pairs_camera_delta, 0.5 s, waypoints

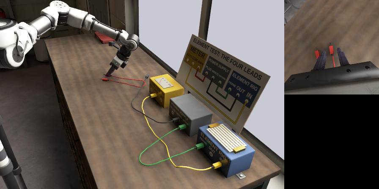R -171 -123 1378, -55 59 59, 31 -51 80, 36. Base. Camera 671, 0 -84 -54

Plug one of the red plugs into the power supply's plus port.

position x=-8 y=+8 z=+9 rotation rx=+0.0 ry=-0.2 rz=-0.1 | base forward=-1 left=+0 turn_left=+0.0
